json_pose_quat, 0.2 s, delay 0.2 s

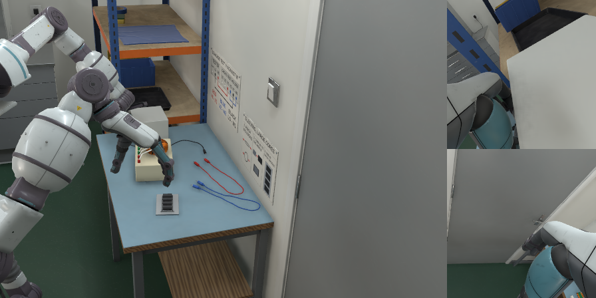R 656 -111 1304, 0 0 -100, 100 0 0, 119, tips 21 -13 152, 30 130 154, 6 130 155. L 139 912 837, 4 1 -100, 61 -79 2, 0, tips 25 -44 134, 28 -69 136, 9 -56 78. Base. Camera 1094 -1122 1974, -19 86 -48, 97 24 4
{"right": {"position": [0.656, -0.111, 1.304], "rotation": [0.001, -0.707, -0.707, 0.000], "gripper": 0.119, "thumb": [0.021, -0.013, 0.152], "index": [0.030, 0.130, 0.154], "middle": [0.006, 0.130, 0.155]}, "left": {"position": [0.139, 0.912, 0.837], "rotation": [0.001, 0.946, 0.324, 0.022], "gripper": 0.000, "thumb": [0.025, -0.044, 0.134], "index": [0.028, -0.069, 0.136], "middle": [0.009, -0.056, 0.078]}, "base": [0.000, 0.000, 0.000]}

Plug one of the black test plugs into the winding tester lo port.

{"right": {"position": [0.655, -0.111, 1.304]}, "left": {"rotation": [-0.008, 0.951, 0.301, 0.074], "thumb": [0.026, -0.051, 0.131], "index": [0.029, -0.060, 0.130]}}
